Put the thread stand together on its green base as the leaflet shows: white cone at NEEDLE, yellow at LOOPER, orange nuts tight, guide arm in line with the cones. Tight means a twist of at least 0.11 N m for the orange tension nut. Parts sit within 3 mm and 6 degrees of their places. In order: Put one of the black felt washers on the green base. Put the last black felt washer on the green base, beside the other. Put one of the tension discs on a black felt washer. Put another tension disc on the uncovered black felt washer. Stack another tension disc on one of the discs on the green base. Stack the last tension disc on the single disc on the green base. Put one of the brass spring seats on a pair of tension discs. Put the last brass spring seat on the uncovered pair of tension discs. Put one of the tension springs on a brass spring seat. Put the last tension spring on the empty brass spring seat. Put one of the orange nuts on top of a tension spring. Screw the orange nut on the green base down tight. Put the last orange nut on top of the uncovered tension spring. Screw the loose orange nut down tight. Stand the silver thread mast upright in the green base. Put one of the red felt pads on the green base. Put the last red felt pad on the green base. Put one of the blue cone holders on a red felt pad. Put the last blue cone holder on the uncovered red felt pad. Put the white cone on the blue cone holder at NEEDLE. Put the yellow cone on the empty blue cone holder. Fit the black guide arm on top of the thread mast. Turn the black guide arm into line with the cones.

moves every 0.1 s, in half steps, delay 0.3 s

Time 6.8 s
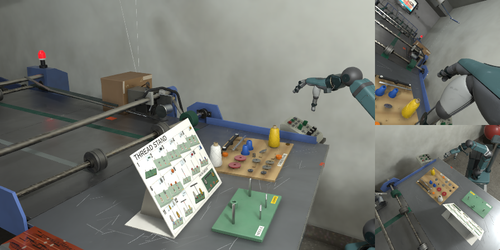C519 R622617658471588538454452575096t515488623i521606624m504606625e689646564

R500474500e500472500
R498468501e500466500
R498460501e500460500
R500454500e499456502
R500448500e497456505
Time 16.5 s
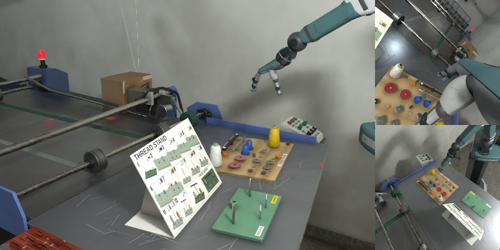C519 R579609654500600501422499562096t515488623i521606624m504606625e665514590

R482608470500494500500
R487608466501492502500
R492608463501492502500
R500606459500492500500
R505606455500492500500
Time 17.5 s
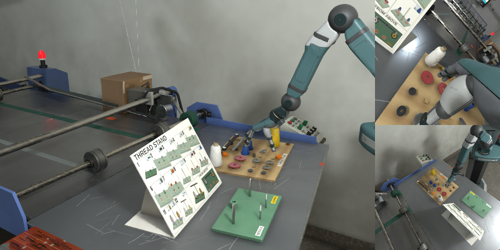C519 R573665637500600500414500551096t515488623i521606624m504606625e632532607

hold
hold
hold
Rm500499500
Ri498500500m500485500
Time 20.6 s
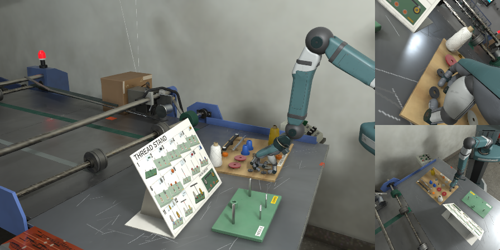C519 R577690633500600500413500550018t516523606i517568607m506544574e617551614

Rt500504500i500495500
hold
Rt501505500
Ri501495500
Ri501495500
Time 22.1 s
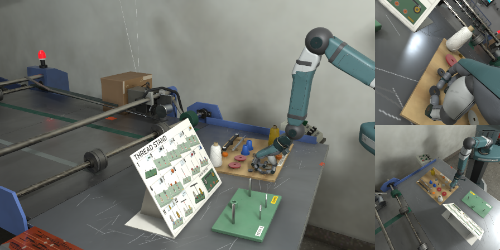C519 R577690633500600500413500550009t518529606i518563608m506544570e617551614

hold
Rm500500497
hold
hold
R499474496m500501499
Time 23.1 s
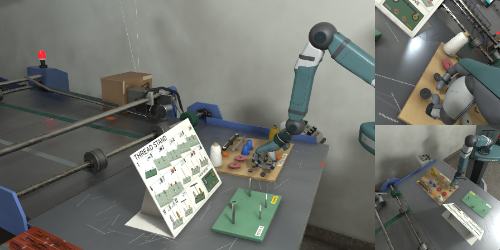C519 R577683631500600500413500549005t518531605i519558606m506545563e620546612

Ri500497502
Rt500504501i500496501
Ri501496500
Rt500499500i500501499
Rt499487501i498517499
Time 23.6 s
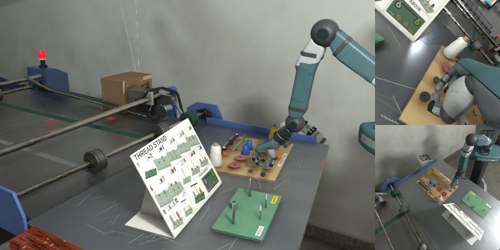C519 R576682630500600500412500547000t518536606i519555608m506543573e621543610

hold
Rt499489501
Rt500495500
Rt500498499
hold
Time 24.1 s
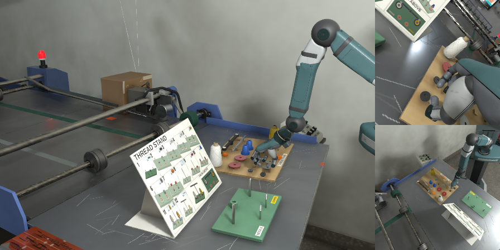C519 R576682630500600500412500547014t517527607i517567608m506544574e621543610

R500484500
R500466500
R500458500
R500460500
R500474500
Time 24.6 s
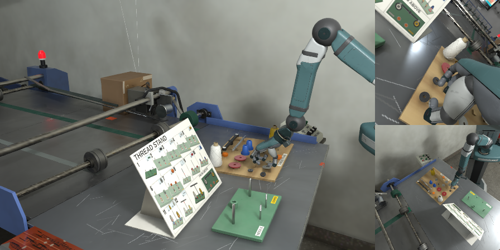C519 R576680630500600500412500547018t517524606i517570608m506544574e622543609

hold
R500498500
hold
R500500500
R489506507
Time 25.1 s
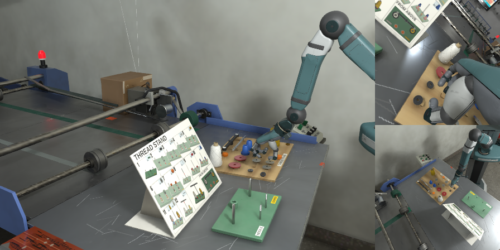C519 R576673630500600500412500547018t517524606i517570608m506544574e627536607

R474514519500502500500
R462528529
R455540533500502500500
R459544532
R465538526500502500500
R477524516
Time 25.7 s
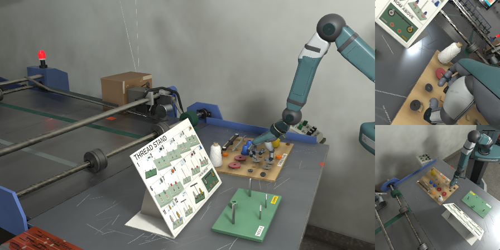C519 R572676633500600500412500548018t517524606i517570608m506544574e624540609

hold
hold
hold
R501514502
R499528502
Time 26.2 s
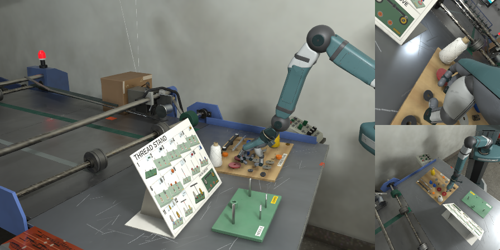C519 R564684638500600500413501549018t517524606i517570608m506544574e618549613

R498532501
R499526498
R502516499
hold
hold
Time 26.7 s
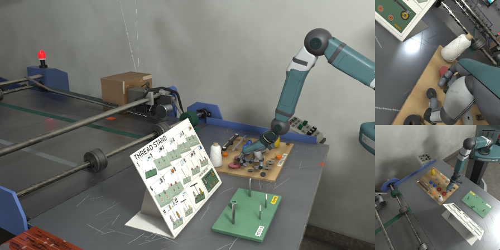C519 R564688639500600500413500549018t517524606i517570608m506544574e616552614

hold
Rt501505500i501495500
hold
hold
Ri500495500
Rt500501500i500495500
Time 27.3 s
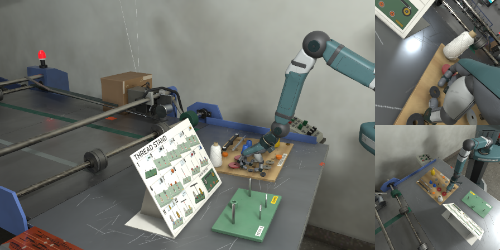C519 R564690639500600500413500549017t517524606i517569608m506544574e615554614

Rt499497500i500495500
Rt499498500i500499500
Rt500502499i500499499m500500499
Rt501505498i501497498m500500497
Rt501504499
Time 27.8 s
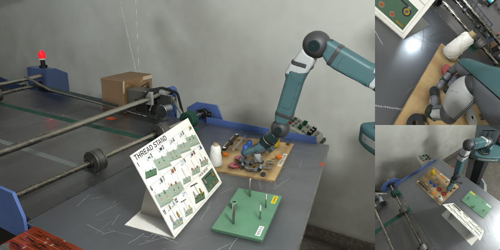C519 R564690639500600500413500549010t518528607i518562608m506544574e615554614

Rt500504499m500500497
Ri501495498m500500497
Rm500500497
Rm500500497
hold
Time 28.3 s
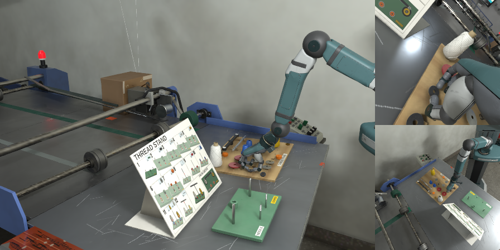C519 R564690639500600500413500549009t518529607i518562608m506544571e615554614

R499488498m500500497
R498464494500498500500
R497442480500496500500
R497432455500490500500t500503498i500496499m500501497
R494434431500486500500t501503499
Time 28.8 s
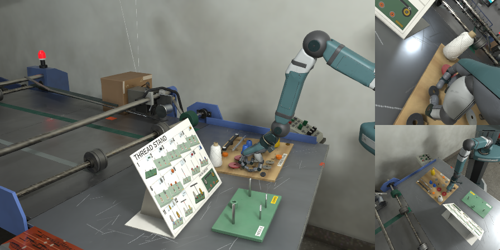C519 R564689638500600500413500549008t517530607i518562608m506544567e616553614

R500518515500504500500t500503501i500498502m500499510
Rt500503502i500498502m500499511
Rt499503502i500497502
Rt500503500i500496500
R505498495t500503500i500496500
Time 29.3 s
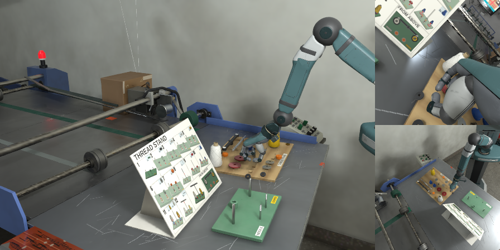C519 R564678632500600501411499545000t518535605i519556606m506544565e620544608

Rt500492500i499511500
Rt500486501i498518500
Rt499487501
Rt500492501
Rt500497499
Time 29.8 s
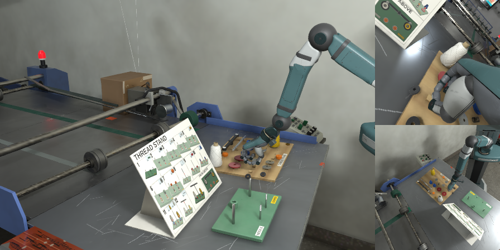C519 R564682636500600500412500547000t518537606i519554608m506544574e619547611

hold
R501494502
R500476500
R500460500
R500458500
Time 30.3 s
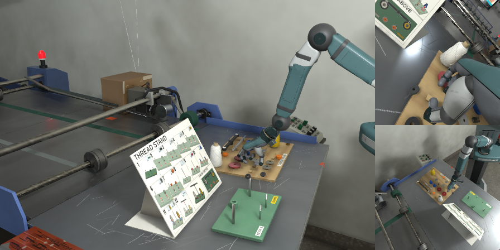C519 R564682636500600500412500547018t517524606i517570608m506544574e619547611

R500466500
R500482500
hold
R500500500
hold
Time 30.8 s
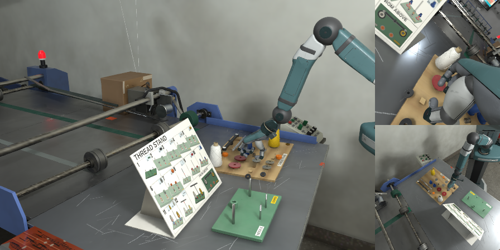C519 R564674636500600500412500547018t517524606i517570608m506544574e623541609

Rt501500501i500501501
Rt517507504i499513506m499500510
Rt539527500i501534509m498517538
Rt547546487i503557498m497565550
Rt534559472i508554488m499599525
Rt504559464i509539481m500594490
Rt490540474i507515490
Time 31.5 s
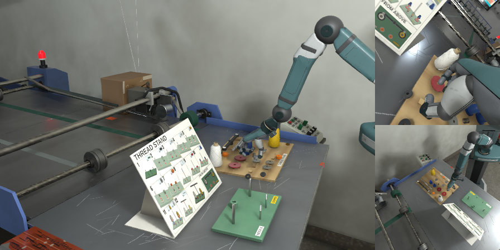C519 R564673636500600500412500547018t534530610i516584615m505544587e623541609

Rt491519487i503505496m501511492
Rt494502502i497487512m500487509
Rt496484511i491456526m499442521
Rt486469514i491424525m500407493
Rt475457507i495425513m502413460
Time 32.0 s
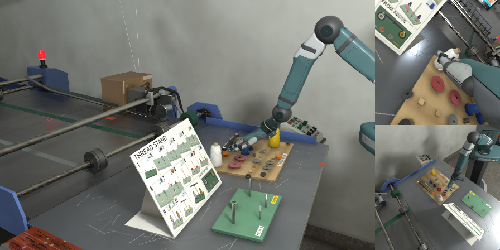C519 R564673636500600500412500548028t560602574i526640601m504650605e623541609

Rt468457495i500447500m503449453
Ri501476496
Rt486483496i501491497
Rt494496498i500495499m500500495
R499506498t497497499m500500496
